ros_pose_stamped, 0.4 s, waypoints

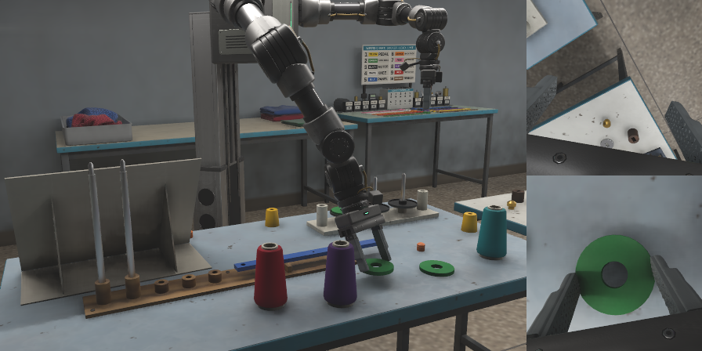R 510 -515 43, 40 -22 -89, -49 -87 0, 71. L 573 263 328, 0 0 -100, 0 100 0, 110. Camera 649 -1589 485, -34 91 -22, 94 35 -2
right_pose: {position: {x: 0.5099, y: -0.5150, z: 0.0430}, orientation: {x: 0.941, y: -0.244, z: 0.228, w: 0.059}}
right_gripper: {position: 0.0712}
left_pose: {position: {x: 0.5731, y: 0.2629, z: 0.3278}, orientation: {x: 0.000, y: -1.000, z: 0.000, w: 0.001}}
left_gripper: {position: 0.1100}

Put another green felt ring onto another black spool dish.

right_pose: {position: {x: 0.5088, y: -0.4966, z: 0.1162}, orientation: {x: 0.940, y: -0.246, z: 0.228, w: 0.058}}
right_gripper: {position: 0.0677}
left_pose: {position: {x: 0.5729, y: 0.2629, z: 0.3278}, orientation: {x: 0.001, y: -1.000, z: 0.000, w: 0.000}}
